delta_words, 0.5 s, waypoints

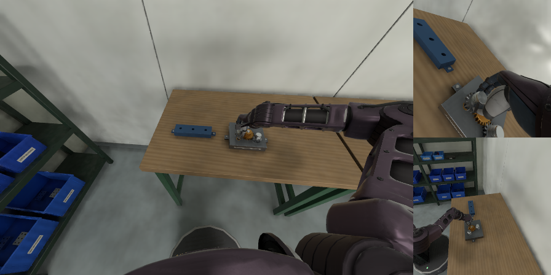R 153 462 412, 0 100 0, -14 0 99, 19, tips 12 24 104, 20 56 105, 5 55 105, -8 36 47, -18 35 43. Base. Head -8 51. Camera 551, 0 78 63, 100 0 0

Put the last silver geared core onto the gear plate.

R down 6 close 15t503526490i498486495m500489494r500499501l501499501 B500500500
